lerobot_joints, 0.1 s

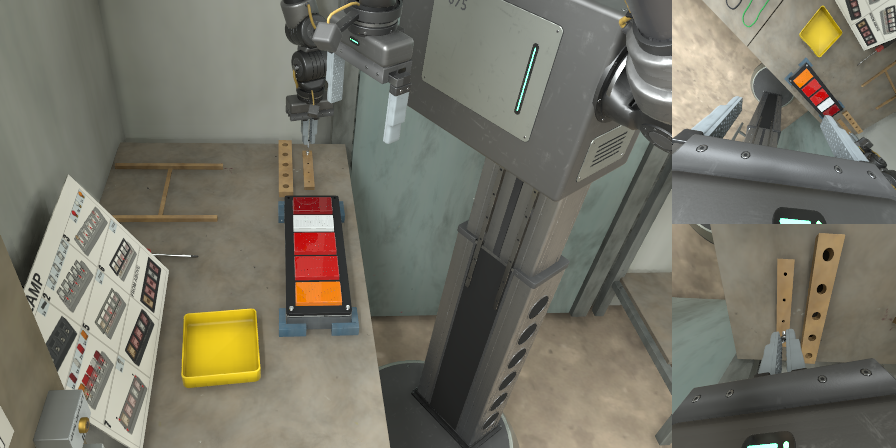R joints 18 90 -122 109 14 -19 13, 9 -569 94, 0 -1 -100, 95 -30 0, 8. L joints 138 -4 -97 118 -55 36 -139, 314 -39 541, 0 0 -100, 0 -100 0, 110. Torso joints 944. Base. Camera 795 490 967, -49 -57 -66, -79 61 6
{"right_j1.pos": 17.9, "right_j2.pos": 90.0, "right_j3.pos": -121.8, "right_j4.pos": 109.0, "right_j5.pos": 14.5, "right_j6.pos": -18.8, "right_j7.pos": 12.9, "right_grip.pos": 7, "left_j1.pos": 137.5, "left_j2.pos": -4.3, "left_j3.pos": -97.0, "left_j4.pos": 118.1, "left_j5.pos": -54.9, "left_j6.pos": 35.8, "left_j7.pos": -139.0, "left_grip.pos": 100, "t1.pos": 943.6, "forward.pos": 0.0, "left.pos": 0.0, "turn_left.pos": 0.0}

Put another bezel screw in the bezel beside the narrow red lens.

{"right_j1.pos": 19.8, "right_j2.pos": 91.4, "right_j3.pos": -119.3, "right_j4.pos": 113.0, "right_j5.pos": 10.3, "right_j6.pos": -21.1, "right_j7.pos": 9.4, "right_grip.pos": 0, "left_j1.pos": 137.5, "left_j2.pos": -4.3, "left_j3.pos": -97.0, "left_j4.pos": 118.0, "left_j5.pos": -54.9, "left_j6.pos": 35.8, "left_j7.pos": -139.1, "left_grip.pos": 100, "t1.pos": 943.5, "forward.pos": 0.0, "left.pos": -0.1, "turn_left.pos": 0.0}
